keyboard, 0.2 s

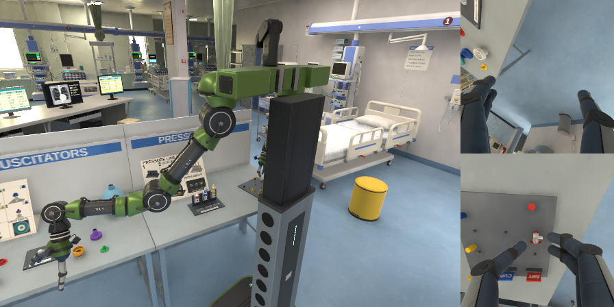R 260 882 1676, 0 100 1, 64 -1 77, 32, tips 0 -25 145, 12 24 146, -12 24 146. L -645 768 660, -45 88 -17, 82 34 -46, 126, tips 0 75 145, 12 -73 147, -12 -73 147. Base. Camera 1717, 1 39 92, 100 -2 0

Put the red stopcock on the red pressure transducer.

R> f9 s3
